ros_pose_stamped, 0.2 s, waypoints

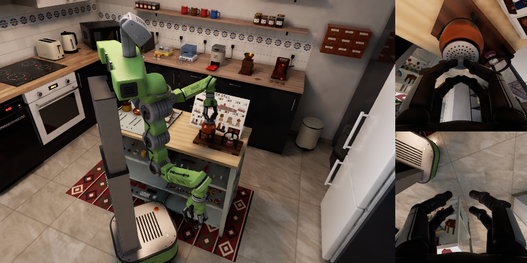R 151 -498 71, -9 -4 -100, 43 -90 0, 31, tips 18 -24 147, 18 23 146, -18 24 147, -18 -24 146. L 555 110 197, -8 -35 -93, 98 -20 -1, 7, tips 19 10 147, 18 -13 147, -18 -5 146, -18 6 146. Base. Camera -207 -1132 1109, 39 72 -58, 90 -44 6
right_pose: {position: {x: 0.1505, y: -0.4984, z: 0.0712}, orientation: {x: 0.974, y: 0.221, z: -0.048, w: 0.011}}
right_gripper: {position: 0.0310}
right_thumb: {thumb_x: 0.0183, thumb_y: -0.0236, thumb_z: 0.1465}
right_index: {index_x: 0.0184, index_y: 0.0234, index_z: 0.1463}
right_middle: {middle_x: -0.0184, middle_y: 0.0239, middle_z: 0.1468}
right_ring: {ring_x: -0.0184, ring_y: -0.0236, ring_z: 0.1464}
left_pose: {position: {x: 0.5549, y: 0.1104, z: 0.1974}, orientation: {x: 0.761, y: 0.622, z: -0.144, w: 0.113}}
left_gripper: {position: 0.0068}
left_thumb: {thumb_x: 0.0185, thumb_y: 0.0101, thumb_z: 0.1466}
left_index: {index_x: 0.0184, index_y: -0.0128, index_z: 0.1467}
left_middle: {middle_x: -0.0184, middle_y: -0.0045, middle_z: 0.1456}
left_ring: {ring_x: -0.0184, ring_y: 0.0058, ring_z: 0.1455}
base: {forward: 0.0000, left: 0.0000, turn_left: 0.000}

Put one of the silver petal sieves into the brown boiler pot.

right_pose: {position: {x: 0.1505, y: -0.4985, z: 0.0712}, orientation: {x: 0.974, y: 0.221, z: -0.048, w: 0.011}}
right_gripper: {position: 0.0308}
right_thumb: {thumb_x: 0.0183, thumb_y: -0.0232, thumb_z: 0.1465}
right_index: {index_x: 0.0184, index_y: 0.0227, index_z: 0.1462}
right_middle: {middle_x: -0.0184, middle_y: 0.0238, middle_z: 0.1469}
right_ring: {ring_x: -0.0184, ring_y: -0.0239, ring_z: 0.1465}
left_pose: {position: {x: 0.5551, y: 0.1106, z: 0.1922}, orientation: {x: 0.761, y: 0.622, z: -0.143, w: 0.113}}
left_gripper: {position: 0.0000}
left_thumb: {thumb_x: 0.0185, thumb_y: -0.0061, thumb_z: 0.1388}
left_index: {index_x: 0.0184, index_y: 0.0107, index_z: 0.1349}
left_middle: {middle_x: -0.0184, middle_y: 0.0162, middle_z: 0.1343}
left_ring: {ring_x: -0.0184, ring_y: -0.0145, ring_z: 0.1342}
base: {forward: 0.0000, left: 0.0001, turn_left: 0.000}
